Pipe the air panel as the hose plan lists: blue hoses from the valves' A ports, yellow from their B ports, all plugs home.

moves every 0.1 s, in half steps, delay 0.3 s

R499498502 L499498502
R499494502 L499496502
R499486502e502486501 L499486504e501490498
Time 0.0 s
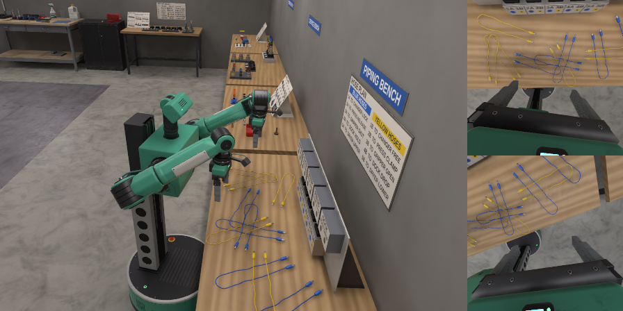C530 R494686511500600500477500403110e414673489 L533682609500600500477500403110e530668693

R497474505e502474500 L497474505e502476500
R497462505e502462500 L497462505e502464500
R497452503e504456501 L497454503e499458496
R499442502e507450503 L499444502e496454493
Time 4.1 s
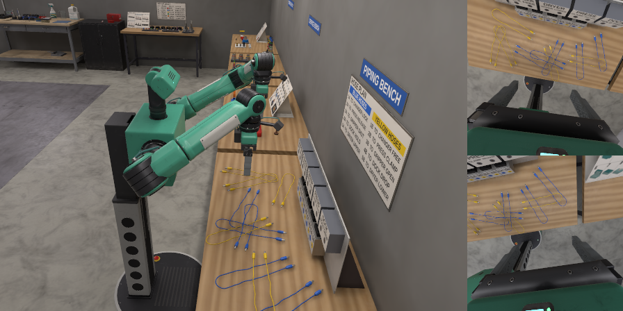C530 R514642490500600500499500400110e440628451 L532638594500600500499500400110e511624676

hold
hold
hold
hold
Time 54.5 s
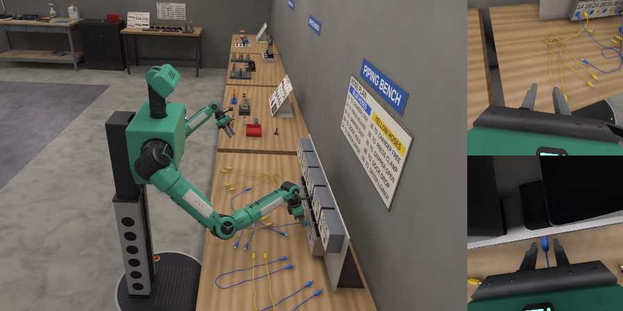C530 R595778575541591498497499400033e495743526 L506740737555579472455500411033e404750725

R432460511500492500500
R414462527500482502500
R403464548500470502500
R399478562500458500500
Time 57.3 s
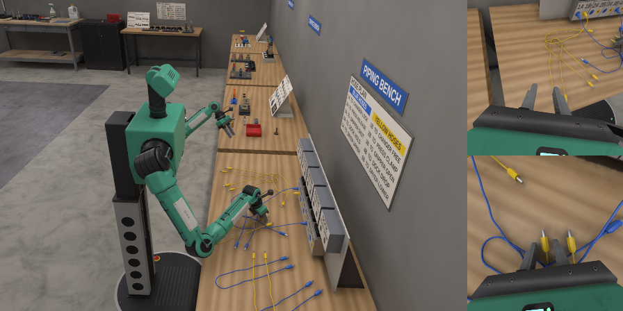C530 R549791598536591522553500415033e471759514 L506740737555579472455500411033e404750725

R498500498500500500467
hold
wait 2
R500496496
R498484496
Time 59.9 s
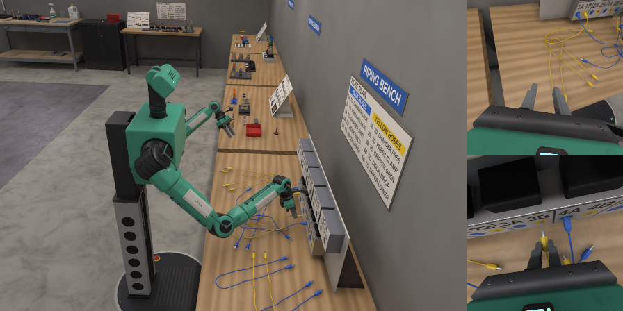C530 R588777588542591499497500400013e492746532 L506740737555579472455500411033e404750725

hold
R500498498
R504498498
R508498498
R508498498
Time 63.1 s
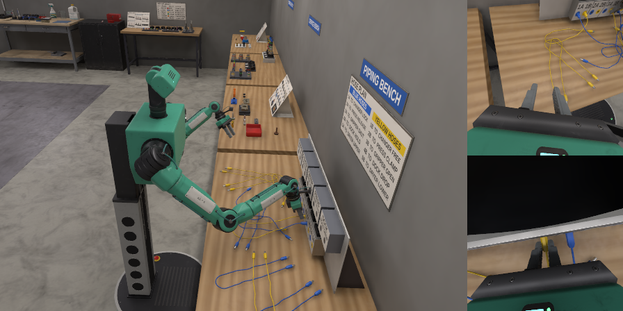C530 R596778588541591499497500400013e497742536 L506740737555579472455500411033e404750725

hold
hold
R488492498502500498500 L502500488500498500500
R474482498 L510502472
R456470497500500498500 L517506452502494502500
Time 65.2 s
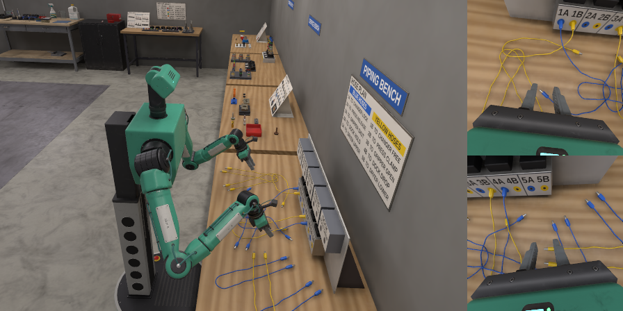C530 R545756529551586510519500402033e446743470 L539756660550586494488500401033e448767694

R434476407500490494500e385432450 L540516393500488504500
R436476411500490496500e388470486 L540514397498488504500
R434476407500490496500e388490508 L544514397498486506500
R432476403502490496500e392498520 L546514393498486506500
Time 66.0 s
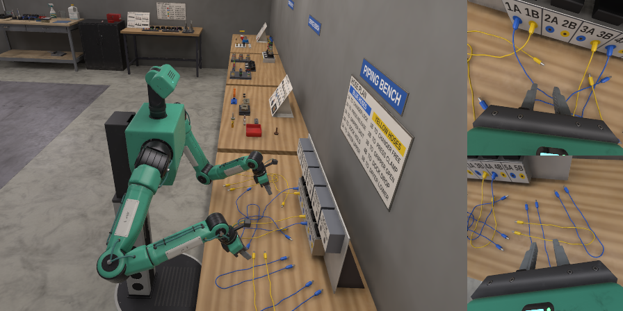C530 R517746487555581520534500406033e397725456 L559763613543590504509500400033e472762654

R457486439502494498500 L538524409498490504500e551450451
R465490453500496500500 L533532425498490504500e552452473
R475492466500498500500 L523536446498492502500e538464479
R484494478500498500500 L515536462496496502500e522476484
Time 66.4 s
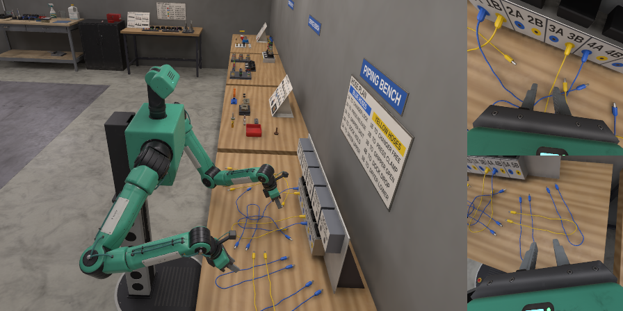C530 R506742468556579525540500408033e386727462 L568767590539592508519501402033e482752639

L508532478496498502500e516486496
R496498500 L502522490e516490506
L500510500
hold
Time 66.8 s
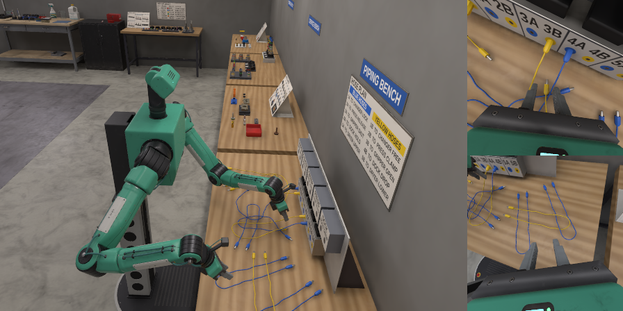C530 R502740461556579526542500409033e384727463 L573775578536593510524501403033e488747635

L498498502
hold
hold
hold
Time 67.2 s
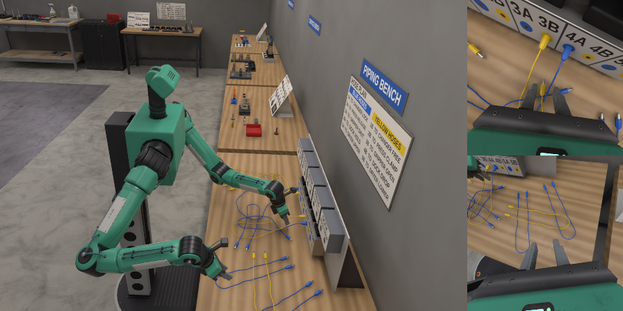C530 R502741461556579526542500409033e384727463 L574777577536593509524500403033e489746637

R498498506 L500498506
hold
hold
R498496502 L498498502
hold
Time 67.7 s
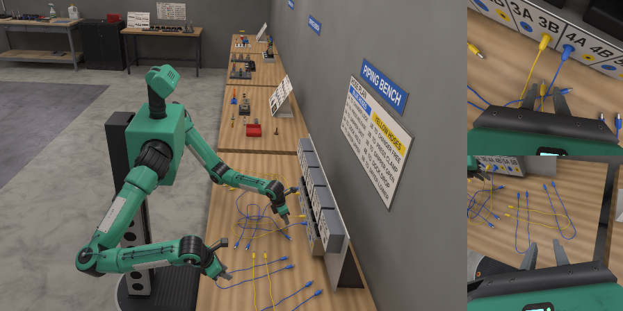C530 R502741462556579526542500409033e384727463 L574777578536593509524500403033e489746637

L498498502500500500467
hold
hold
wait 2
L502498506498496508500
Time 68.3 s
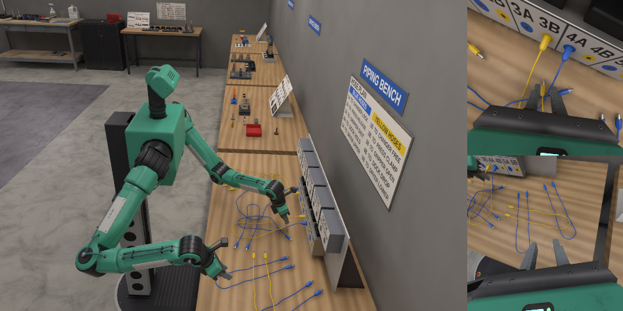C530 R502740462556579526542500409033e384727463 L574777578536593509524500403002e489746637

L508502512494490520500
L508514512494490524500
L504528506494494518500
L500534502496496510500
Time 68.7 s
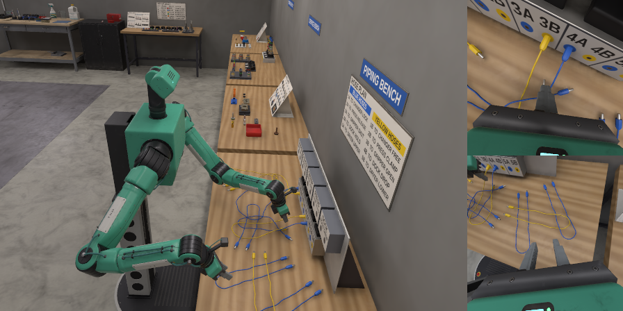C530 R502740462556579526542500409033e384727463 L575777578532594509526500403000e491744635

L498532502
L496526502
L496520502
L496512504
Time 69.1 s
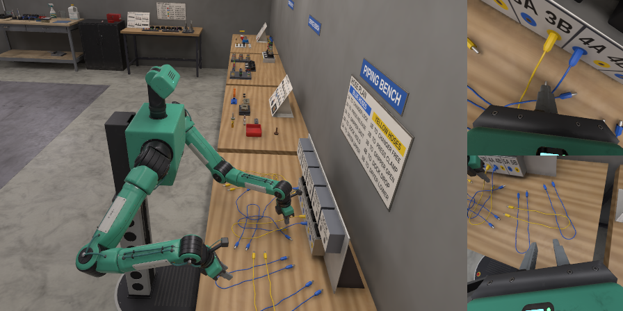C530 R502740462556579526542500409033e384727463 L576783579520598507531500405000e492742633

hold
L498498502
hold
L498498502500500500528
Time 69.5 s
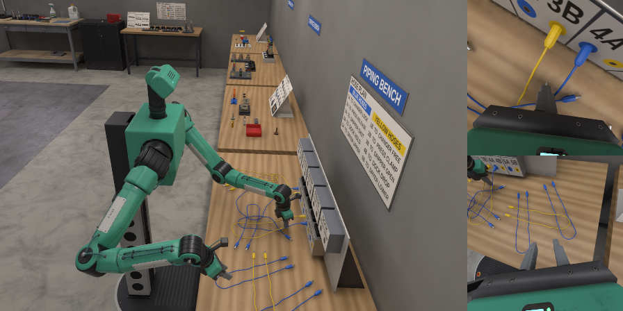C530 R502740462556579526542500409033e384727463 L575787580520598507531500405000e491743634

L498498502
hold
hold
hold
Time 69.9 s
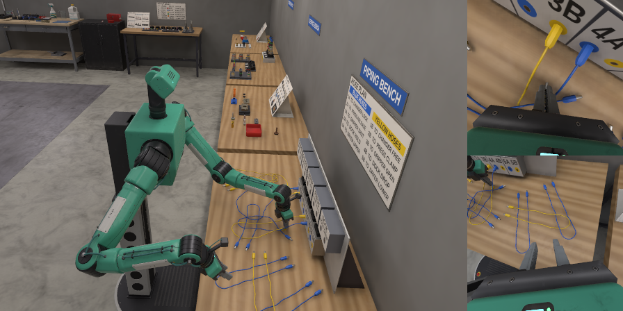C530 R502740462556579526542500409033e384727463 L575787580520598507531500405025e491743633

L498504500
L498512500
L498518500
L498518500
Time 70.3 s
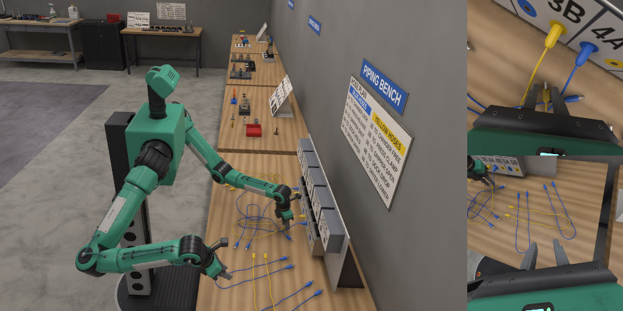C530 R502740462556579526542500409033e384727463 L576788579520598507531500405028e491743633

L492512498
L484504496
L478500496e494508506
L478500496e496508510
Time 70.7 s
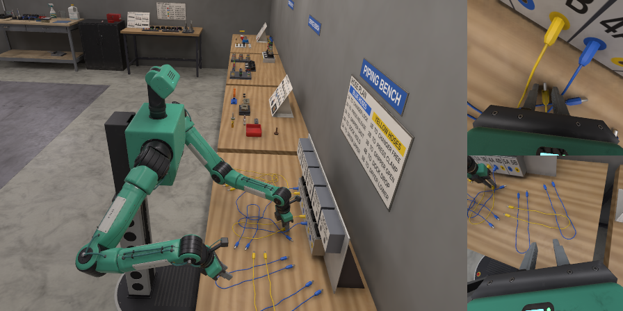C530 R502740462556579526542500409033e384727463 L575792579520598507531500405028e491743633

L484500498e498504506
hold
L494502500
hold
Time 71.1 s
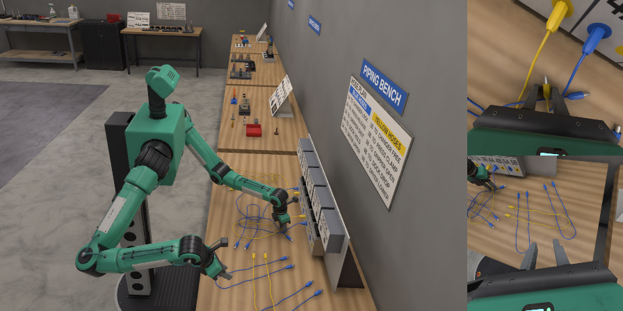C530 R502740462556579526542500409033e384727463 L572792578521598507531500405028e489745635

L496502500500500500472
hold
hold
hold
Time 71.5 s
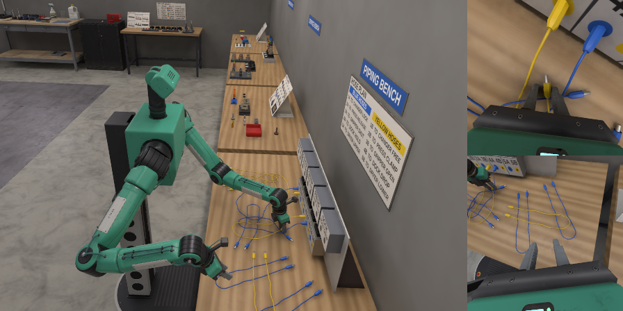C530 R502740462556579526542500409033e384727463 L572792578521597507531500405026e489745635

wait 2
L496486500
L492468500
L490442500
L488426506500502500500
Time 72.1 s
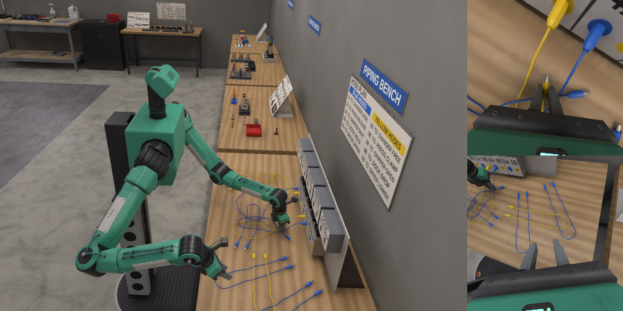C530 R502740462556579526542500409033e384727463 L571791578521598507531500405013e489745635

L490414528500504500500
L495414558500504500500
L500424588500506498500
L504442608502508498500e511510578
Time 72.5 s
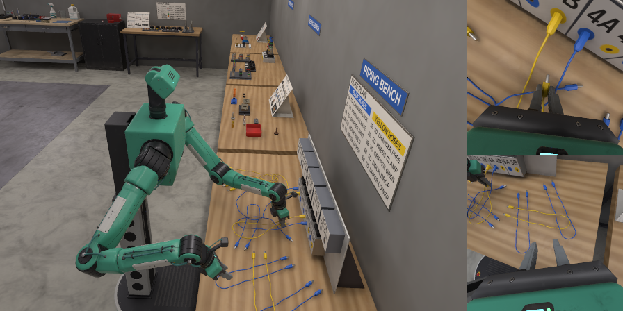C530 R502740462556579526542500409033e384727463 L569779578521597507530500404013e490746636

L504456618502510498500
L504462622502510496500
L502464622502510496500
L504462622502510496500
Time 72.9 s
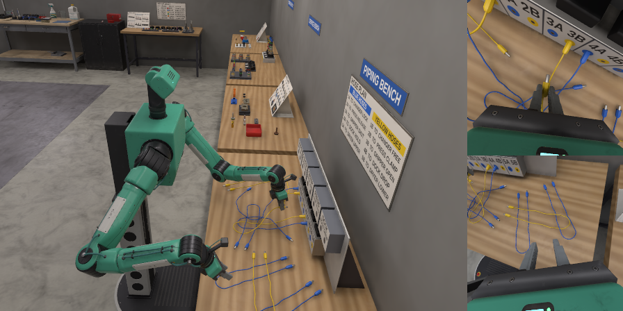C530 R502740462556579526542500409033e384727463 L569765597523597506525500403013e491748652

R498498502 L504462620502510498500
L504464618502510498500
L506460616500510496500
L506456616500510496500
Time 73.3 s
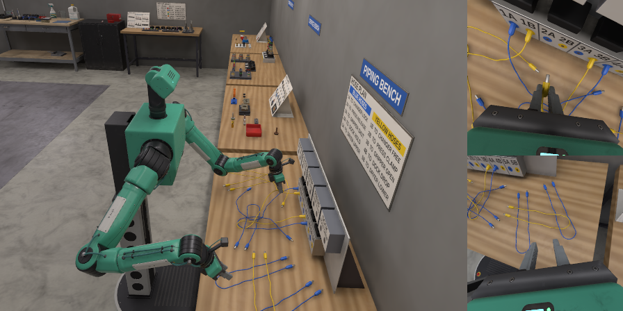C530 R502740462556579526542500409033e384727463 L570757622527596505517500401013e490750670

L506454616500510498500
L506454618502508498500e499476580
L506454616502508496500e498462602
L506454616500510496500e494438630
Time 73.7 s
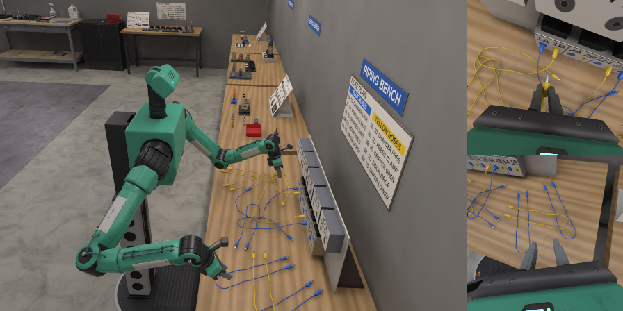C530 R502740462556579526542500409033e384727463 L571747650529596502508500400013e489748686

L506454614500510496500e488418646
L510460606500510496500e484408636
L531476577498506498500e497424584
L557490549498504498500e516450528
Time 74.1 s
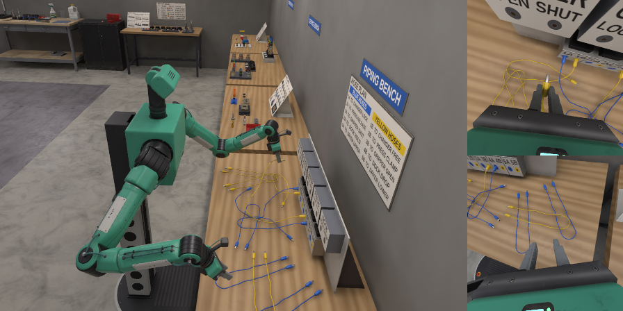C530 R502740462556579526542500409033e384727463 L573739671532595501502501400013e487735712

L566506519
L560510505
L546508499
L530504499
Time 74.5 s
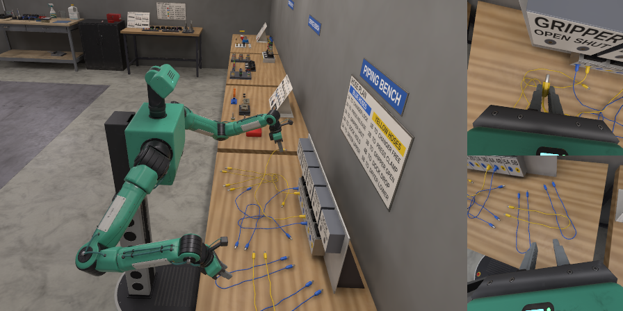C530 R502740462556579526542500409033e384727463 L581735686533594499498500400013e489724722

L514502500
L504502500500500500500
hold
hold
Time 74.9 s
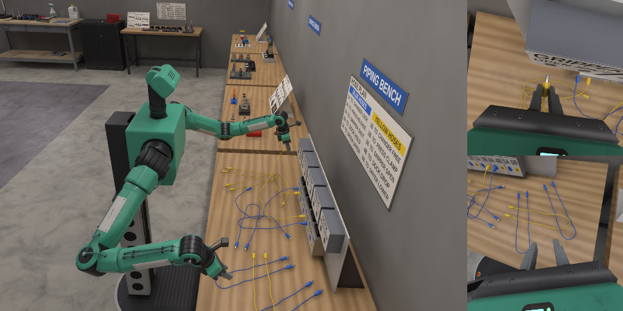C530 R502740462556579526542500409033e384727463 L590737686533594500498500400013e493723718

hold
hold
hold
L498498502
